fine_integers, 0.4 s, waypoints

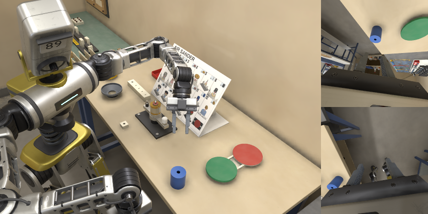R 517 -181 161, 0 0 -100, -35 -94 0, 64. L 440 211 202, 33 -55 -76, 86 51 0, 36. Base. Camera 819 -491 934, -44 65 -62, 83 56 0
51688,-18140,16117,30905,-5502,-42,6442,43968,21081,20229,12349,21692,-4523,3582,0,0,0

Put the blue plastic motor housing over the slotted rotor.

51659,-18135,16142,30926,-5505,5,6442,43855,21138,20240,12301,21724,-4511,3581,524,125,2321
